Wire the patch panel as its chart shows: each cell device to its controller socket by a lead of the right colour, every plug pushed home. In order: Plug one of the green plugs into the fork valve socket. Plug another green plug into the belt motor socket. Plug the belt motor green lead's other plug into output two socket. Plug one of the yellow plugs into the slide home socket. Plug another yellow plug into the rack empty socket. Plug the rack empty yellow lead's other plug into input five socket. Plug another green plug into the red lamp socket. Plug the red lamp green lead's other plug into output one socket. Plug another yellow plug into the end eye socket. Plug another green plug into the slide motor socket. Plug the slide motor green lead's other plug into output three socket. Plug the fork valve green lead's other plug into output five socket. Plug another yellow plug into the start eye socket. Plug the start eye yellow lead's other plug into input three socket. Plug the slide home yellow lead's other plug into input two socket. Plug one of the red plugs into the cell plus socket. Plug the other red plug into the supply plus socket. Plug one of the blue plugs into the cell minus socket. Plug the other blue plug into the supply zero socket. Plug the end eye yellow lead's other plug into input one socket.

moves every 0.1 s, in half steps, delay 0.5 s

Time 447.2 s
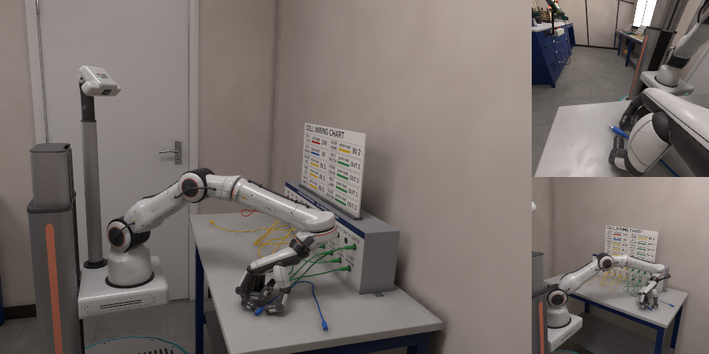C512 R501648483488590459404500527009t524545654i525588656m509561605r486557593l469556585e448574545

Rt499504501i500496501
Ri500495500
Rt500504500i501495500
Ri501495500
Rt499503500i500495500
Rt499498500i500499500
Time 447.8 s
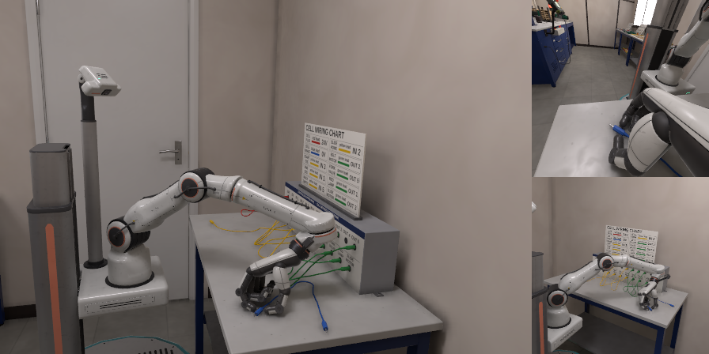C512 R502648483489590459404500526006t525547655i525586657m509561605r486557593l469556585e448574545

Rt500506497i501494496m500501498r500500498l501500498
Rt501514493i503487492m500500496r500500496l501501496
Rt502519490i504482489m500500495r500500496
Rt502517492m500500495r500500496l501501496
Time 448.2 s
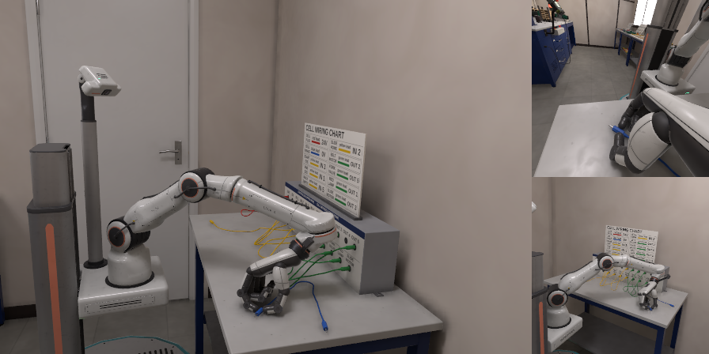C512 R502648483489590459404500526000t525550655i526581657m509561605r486557593l469556585e448574545

Rt503519492i503483491m500500495r500500496l501501497
Rm500500496r500501496l501501497
Rt503519491m500500496r500501496l500501497
Ri499482490m500500496r499501496l500500497
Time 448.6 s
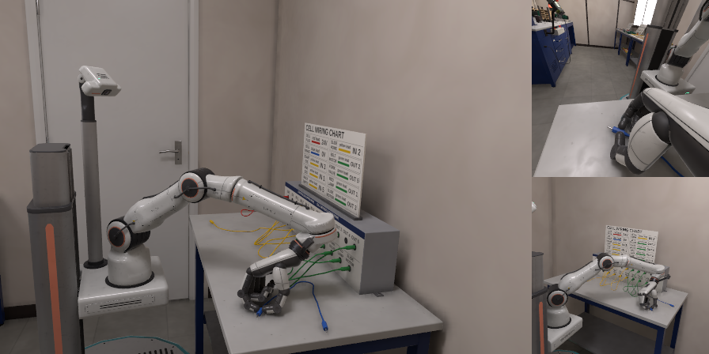C512 R502648483489590459404500527000t524552653i526578655m509562601r486557590l470556581e448574545

Rt504519490m500500496r499501496l500501497
Rm500501496l500501497
Rr500502498
R498502501m500502498r500502498l500501498
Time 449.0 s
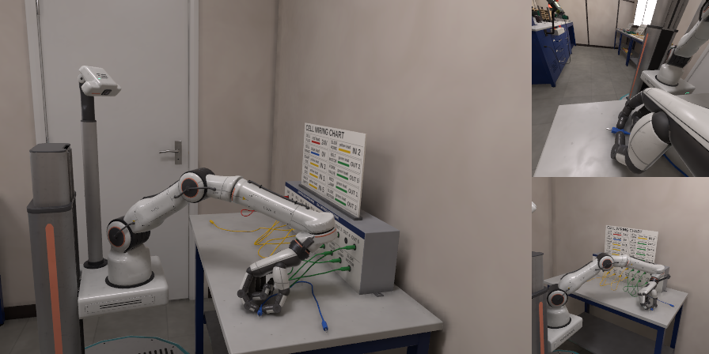C512 R502648483489590459404500526000t524553654i531578656m509562596r486558586l470558578e448574545

R498498501
R498492501500502500500
R498484501t505518490i500484490r499501499
R498478501500500500500t505514492i500488492m500500499r499502499l500500499
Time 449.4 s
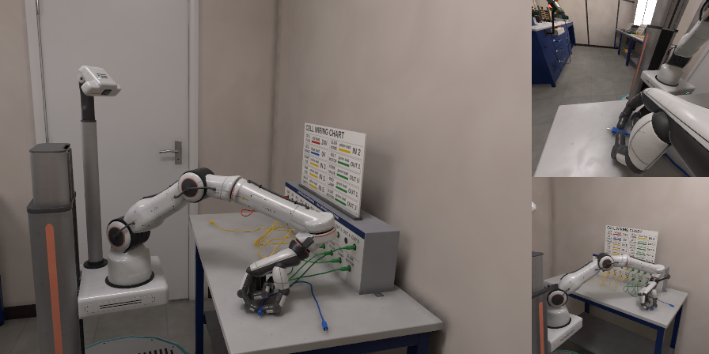C512 R502648483489591459404500526000t524553654i529578656m509563590r486559581l469559573e448574545

R498466501t504510495i498492495m500501498r500502498
R498452501500498500500t504508496i497494496r500501499
R497434499497488499500i499494497m499500500
R497424499493478499500t503510495i501492496m500499501l501500501
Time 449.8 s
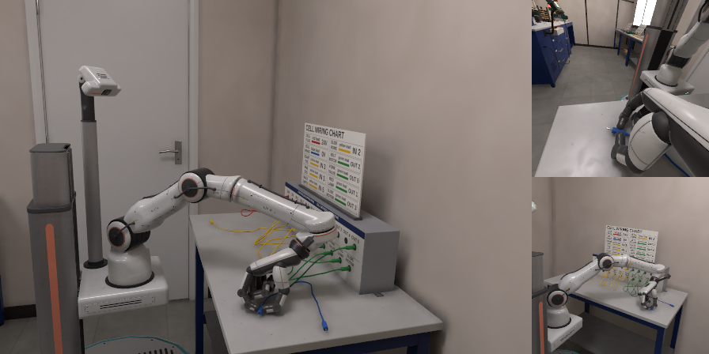C512 R502647483489591459404500527000t524553654i530577656m509564589r486560579l469560572e448574545

R496426500489470501500t502509496i501493497
R496434500489466501500t502511494i501491495m500500501r500500501
R496440500488466499500t502513493i502489494
R496444500488466499500t503516492i503487493
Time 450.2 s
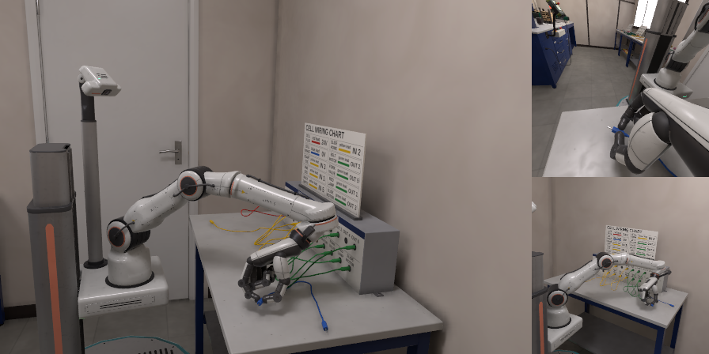C512 R502637483491590458403501523000t526552654i526578656m509565587r486562578l468560571e446570546

R495440498487466500500t503517491i503485492
R495434498487466500500t503519490i503483490
R496420497488468499500
R497406495487472498500t503521489i503481489
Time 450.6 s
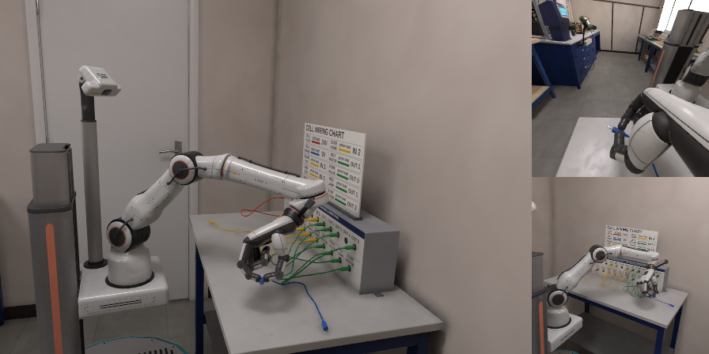C512 R502622482503587451400502498000t526552654i526578656m509564588r486562579l469560572e436558553

R496396493486476496500
R497398495486480496500
R498398496486480494500t504520489i503482489
R498396496487482493500t504518490i503484490r500500499
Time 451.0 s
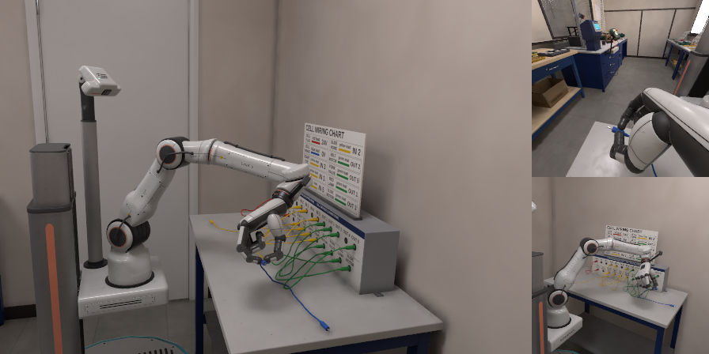C512 R502607481516582445404501472000t526553654i528578656m509564589r486562579l469560572e424549559

R495398496487484493500i503484491
R495394496486482491500t504515492i503487493m500500499
R495396498488480490500t503514493i502488494
R495396498489480492500t503512494i502490495
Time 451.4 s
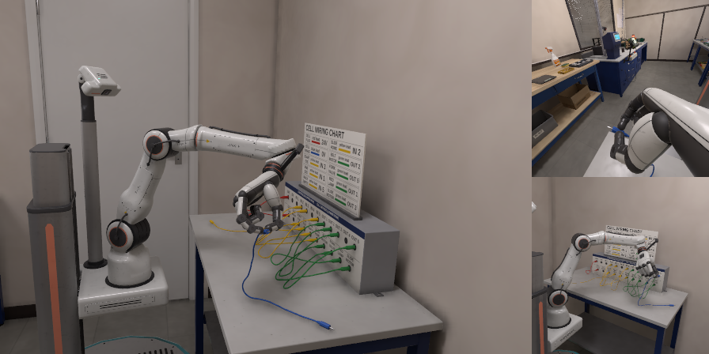C512 R503587479527577442410500457000t525553654i527578657m509564589r486562579l469560572e416544563

R495396498489480492500t502510495i501491496
R496398497488480490500m500500501
R495398498487480489500t503513493i502489494
R495398498490480490500t503515492i502487493
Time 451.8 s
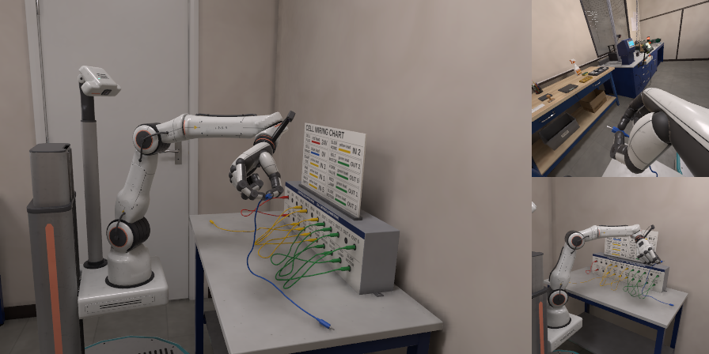C512 R503561479541569440418500443000t526553654i527578656m509564588r486562579l469560572e404540566

R495394498490482490500t504517491i503485491
R496396500489482488500t504519489i504483490
R496402509490482485500t504521488i504481489
R494404523490482485500
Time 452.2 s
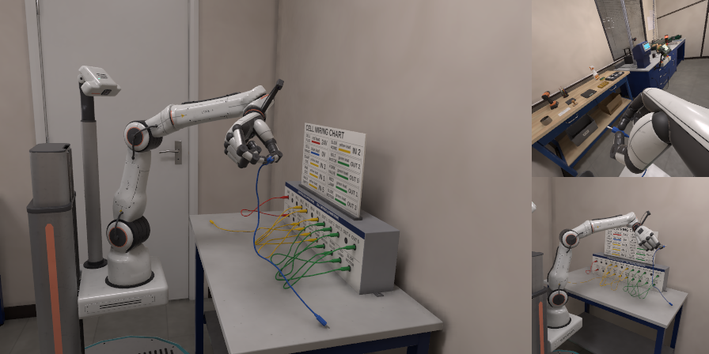C512 R503538478554561442427500432000t526553654i526578657m509564588r486562579l469560572e397538568

R493424547491482487500
R493448567492484489500
R494474565494486492500
R494490548497490495500t503519489i503483490
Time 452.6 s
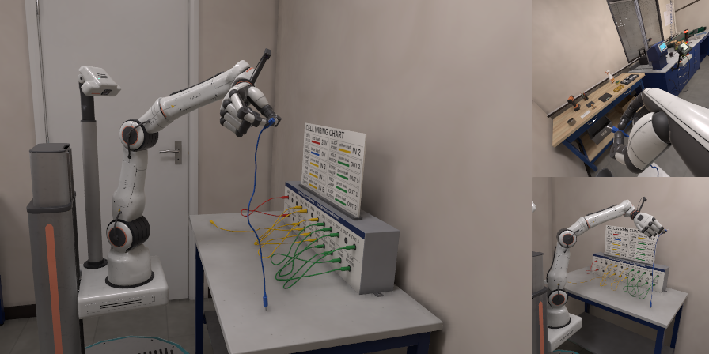C512 R502515479567552447437501422000t526553654i526578657m509564589r486562579l469560572e394538568

R498498526t504521488i504482489
Rt503520489
R501500502500498500500t503518490i501483490
Rt503514492i502488493m500500499l500500499
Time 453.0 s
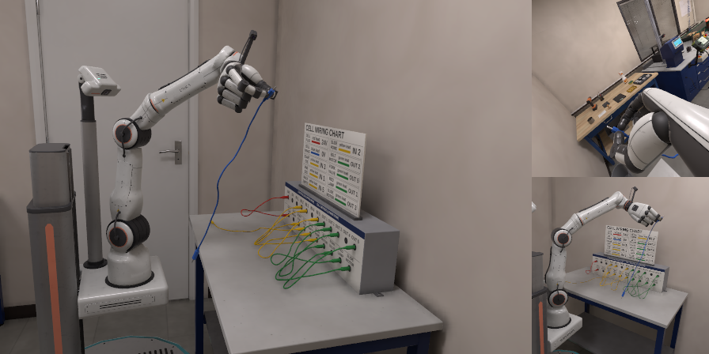C512 R502503490576544452446500416000t526553655i526578657m509564589r486562579l469560572e388537570

R497500499t503510495i502492496r499501499
Rr499500499
Rt502510495l501500500
R499498507
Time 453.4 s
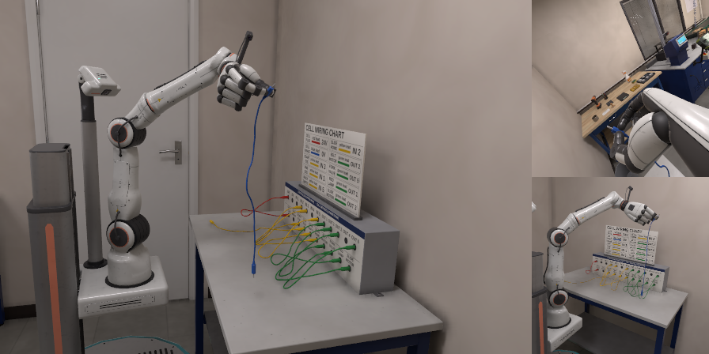C512 R502502495578543454449500414000t526553655i526578657m509564589r486562579l469560572e383537572

R498498522500496500500
R496500543500492500500
R493502567498488501500
R493502583498484501500t502512494i501491495m500500501r500500501l501500501
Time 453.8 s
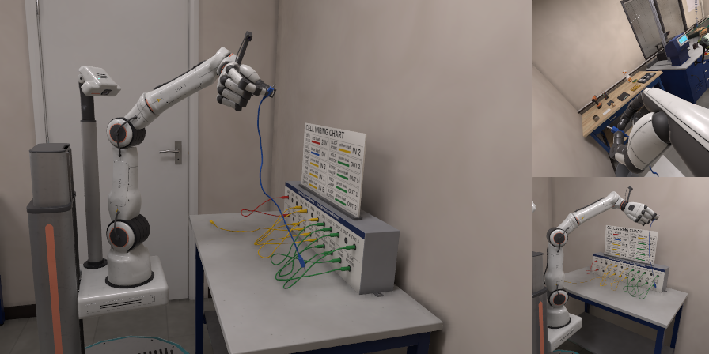C512 R501502494578542454449500414000t526553655i527578657m509564588r485562578l468560571e383537572

R493502592500480500500t502514493i501488494
R495504600502478499500t503516491i502486492
R494502603502478499500t503518490i503485491
R493502601501478502500t504520489i504483490
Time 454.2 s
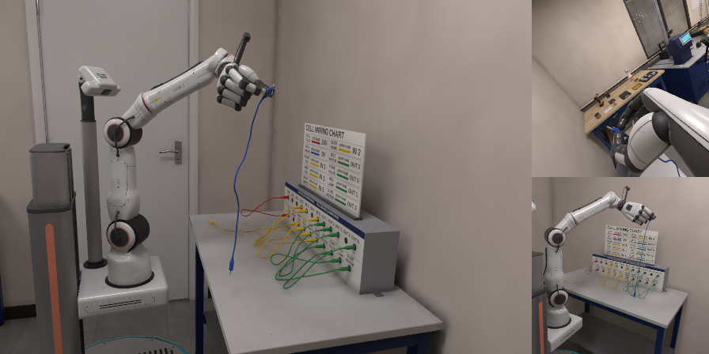C512 R501502504580542458454500411000t526553655i527578657m509564588r485561578l468560571e377537573

R493504601502476504500t504522488i504482489
R493504601503476505500
R493508601503474510500
R493516597503472514500
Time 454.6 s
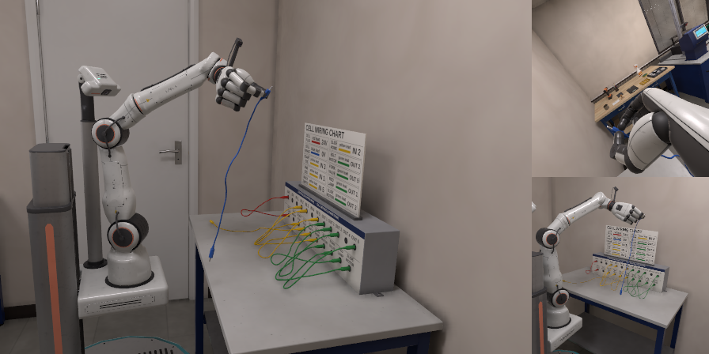C512 R499503526586541470467499406000t526553655i526578657m509564589r485561579l468560572e367538571

R490530592505472518500
R485544587503474519500
R482560580501480515500
R478570573501488511500
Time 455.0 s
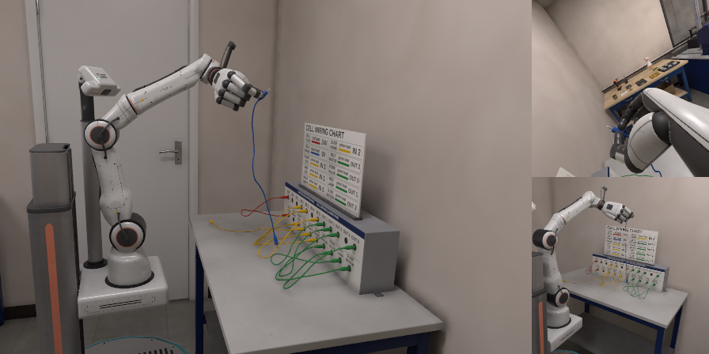C512 R498504549588545484483499401000t526553655i526578657m509564589r485561579l468560572e364539566

R477576571
R476578570502496504500
R476578570
R476578570
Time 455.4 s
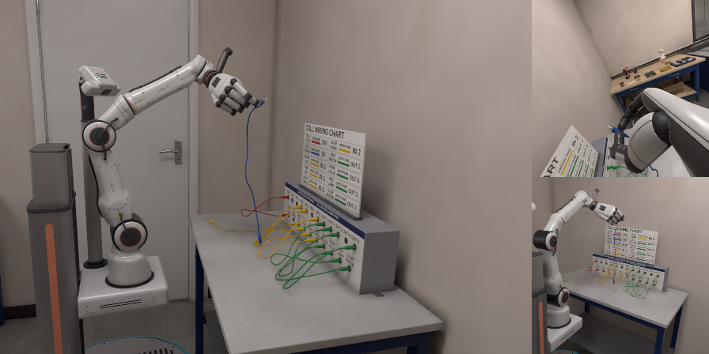C512 R494514569584555499499499400000t526553655i526578657m509564589r485561579l468560572e362539562

R476578570
R476578570
R476576570502496504500
R479576570501494506500
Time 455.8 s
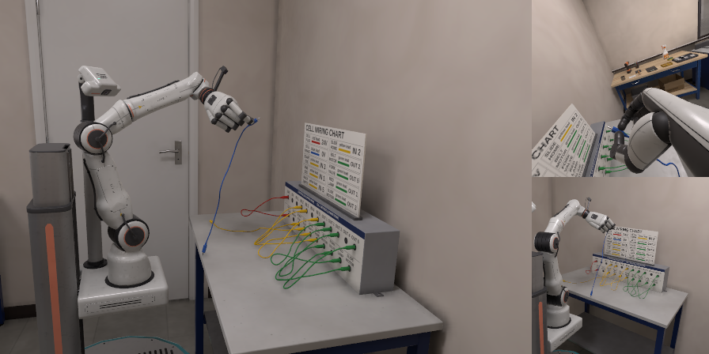C512 R488531585583556501502499400000t526553655i526578657m509564589r485561579l468560572e362541554

R485574569499486512500
R489574569498478517500
R495574566500472521500
R502574567500472521500
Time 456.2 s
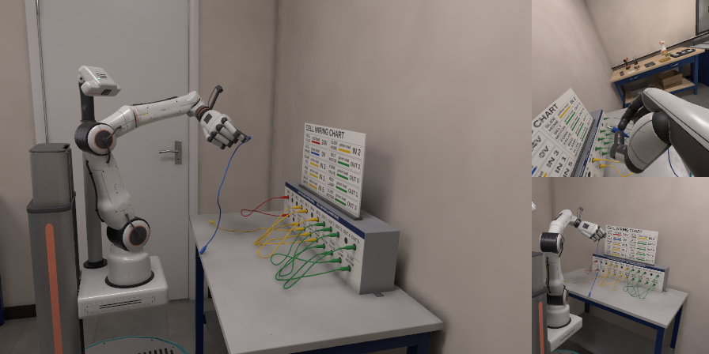C512 R483545598583556501502499400000t526553655i526578657m509564589r485561579l468560572e365541552

R511574567500478516500
R521576564499484512500
R534580559
R544580553
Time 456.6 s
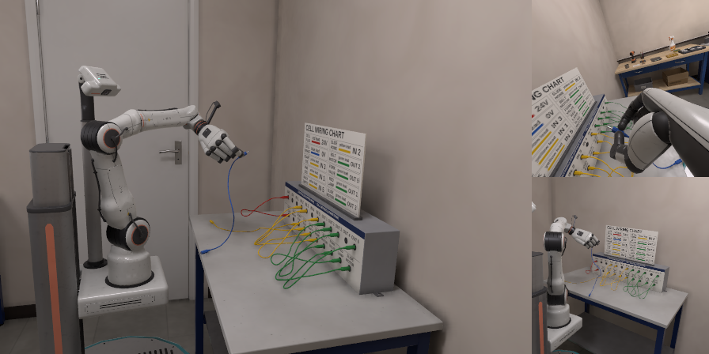C512 R480564616576564512516499401000t526553655i526578657m509564589r485561579l468560572e370539553

R551582548
R555582539
R557582531
R557582526503498501500
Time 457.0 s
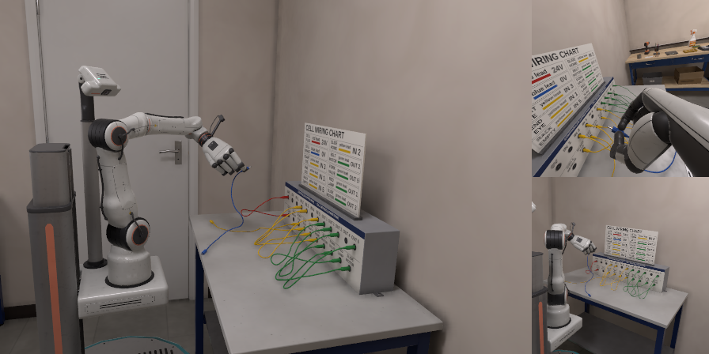C512 R484581631569570519527499404000t526553655i526578657m509564589r485561579l468560572e375538561

R557584522504496503500
R558586519506496503500
R556586515509498504500
R558584514511498503500
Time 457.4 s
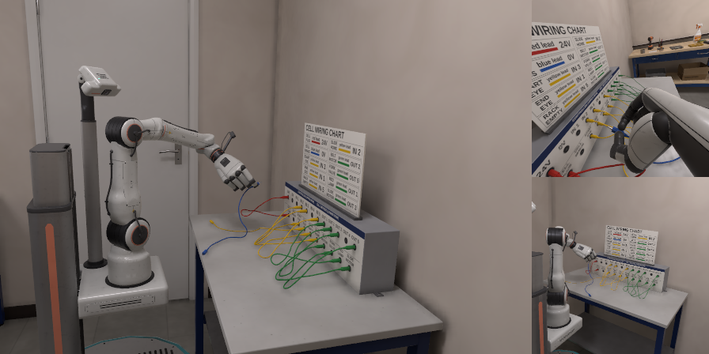C512 R496600641568570519527499404000t526553655i526578657m509564589r485561579l468560572e384537575

R555576514509498504500t502522488i505479487
R550564512506498503500
R538546507
R527532504
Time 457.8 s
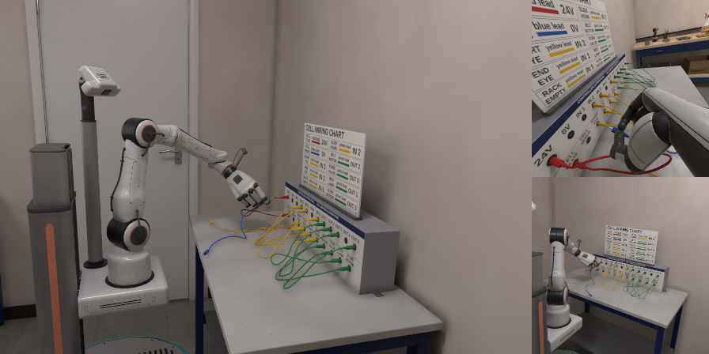C512 R508619646567571523529504404000t526553655i526578657m509564589r485561579l468560572e393539587

R517518502
R511510499
R506504499t501520490i504481489r500500499
Rt501515493i503485492m500500499r500501498l500500499
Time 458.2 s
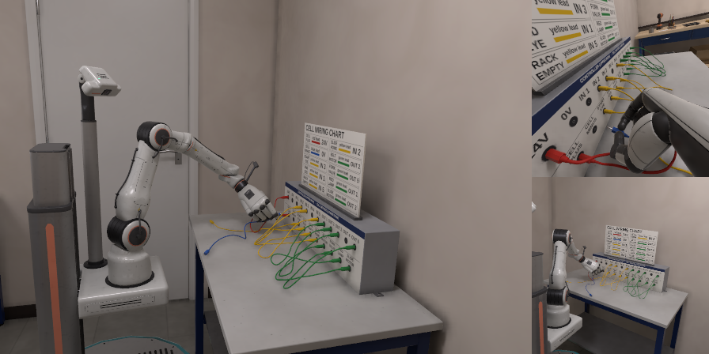C512 R519633649565571527529509405000t526553655i526578657m509564589r485561579l468560572e402542595

R500500500t500511494i502489494
R499500498t500511494r500500499
hold
Rm500500501r500500501l501500501
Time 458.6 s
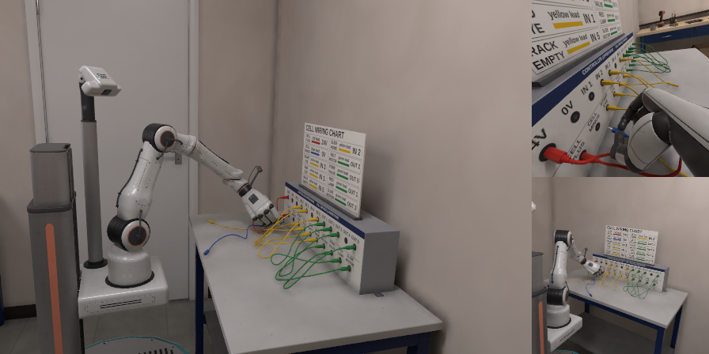C512 R522636650565571527530509405000t526553655i526577657m509564589r485561579l468560572e404543597

hold
hold
hold
hold
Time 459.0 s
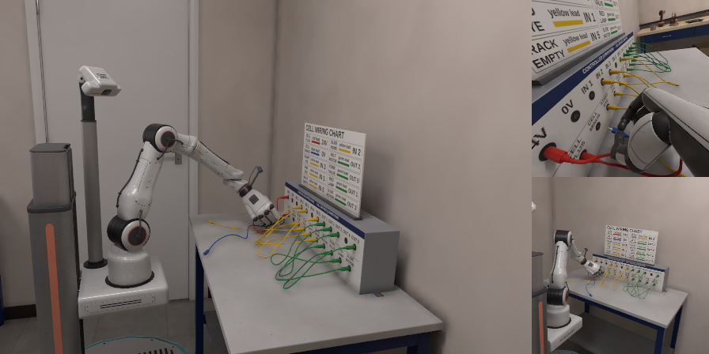C512 R522636650565571527530509405000t525553655i526577657m509564588r486562578l468560571e404543597

R500498496
R502500495
hold
hold
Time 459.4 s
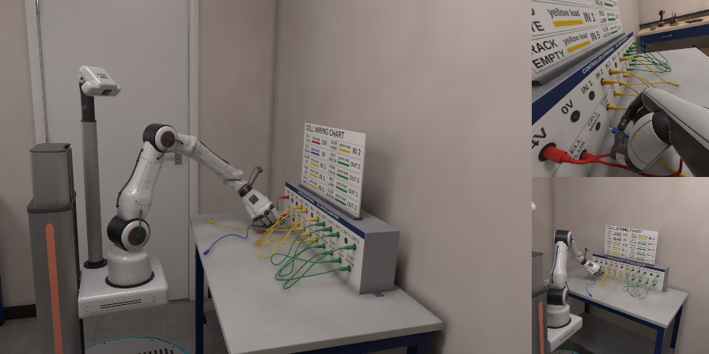C512 R522636650565571527530509405000t525553655i526577657m509564588r486562579l468560572e404543597

hold
hold
hold
hold
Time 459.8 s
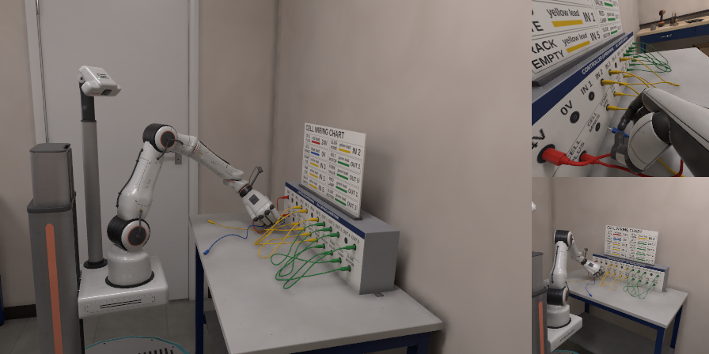C512 R522636650565571527530509405000t525553655i526577657m509564588r486562579l468560572e404543597

R502496499498500510500
R504494500495500521500
R507492501494500523500t501512494i502488494
R506494499493500522500t501511495i502489495
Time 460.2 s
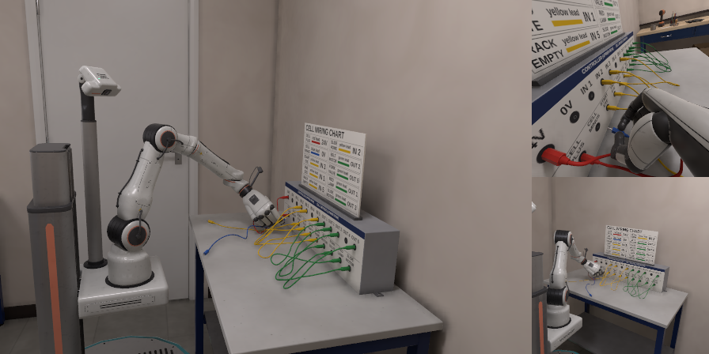C512 R522636650565571527530509405000t525553655i526577657m509564588r486562579l468560572e404543597

R508496498493498522500t501513493i502487493
R507494501495498521500t501511494i502490494
R507494501495500521500
R506494499494500519500t501513494i502489494
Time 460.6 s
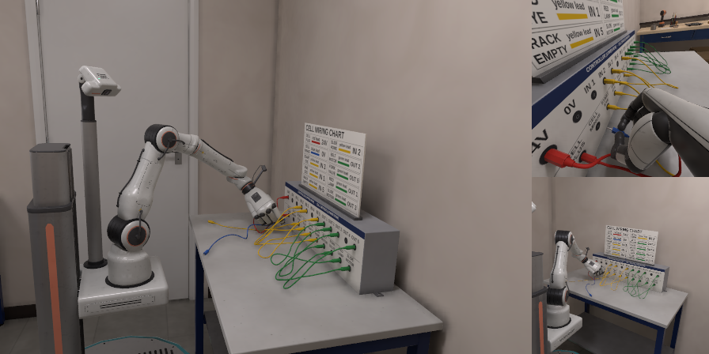C512 R523636650556579525529510405000t525553655i526577657m509564588r486562579l468560572e406544598

R508496498495500516500t502515493i503487493
R506496499496500514500t502514493
R506496499496500514500t501511494i502489494
R506496499498500513500
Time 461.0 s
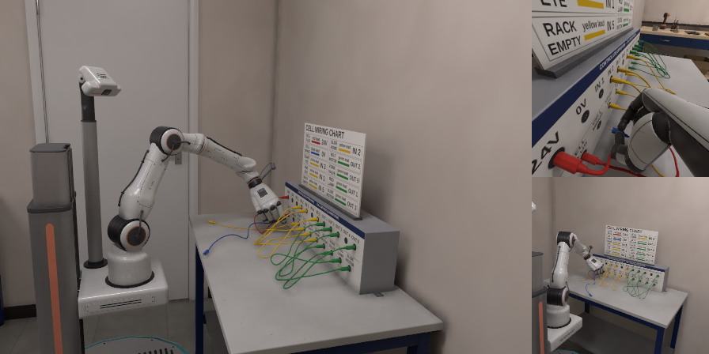C512 R523636650544587522528510404000t525552655i526577657m509564588r486562579l468560572e410546599

R507498501t501513494
R510498502498500501500t501512494
R510498502
R507498501
